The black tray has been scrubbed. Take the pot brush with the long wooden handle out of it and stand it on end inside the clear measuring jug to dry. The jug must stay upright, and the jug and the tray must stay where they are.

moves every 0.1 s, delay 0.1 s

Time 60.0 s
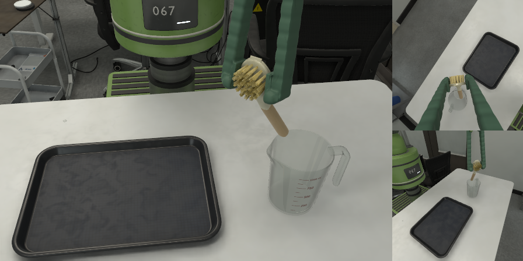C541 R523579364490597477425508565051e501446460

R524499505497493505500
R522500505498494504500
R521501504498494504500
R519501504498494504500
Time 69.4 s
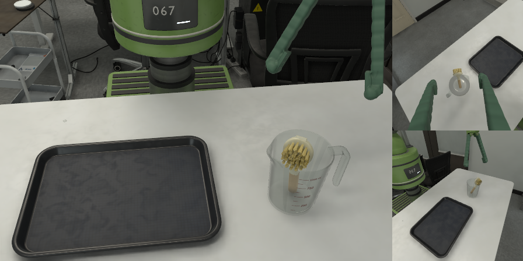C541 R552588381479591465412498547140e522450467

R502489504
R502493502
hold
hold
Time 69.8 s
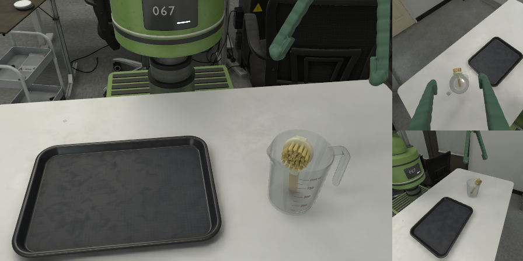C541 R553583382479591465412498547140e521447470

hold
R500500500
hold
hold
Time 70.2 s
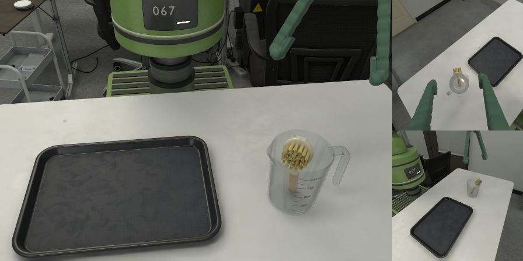C541 R553583382479591465412498547140e521447470

hold
hold
hold
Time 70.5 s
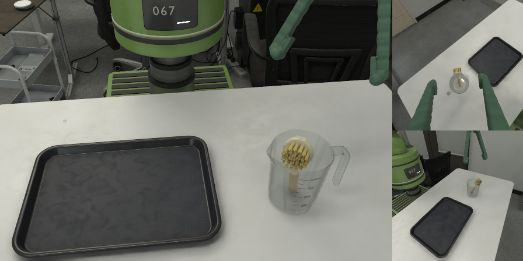C541 R553583382479591465412498547140e521447470

hold
hold
hold
hold
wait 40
done
